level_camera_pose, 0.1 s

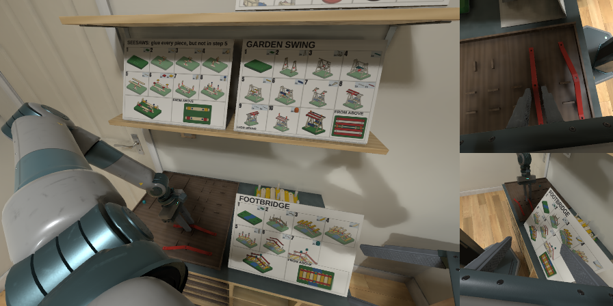R 272 398 123, -53 71 47, 66 0 75, 113. L -183 698 405, 32 94 -6, -20 0 -98, 25. Base. Head 42 36. Camera 742, 0 59 81, 100 0 0
R568600281447571547566500575113 L454674351532594494480500402025 B500500500 E500500

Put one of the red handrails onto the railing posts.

L454675351532594494480500402025
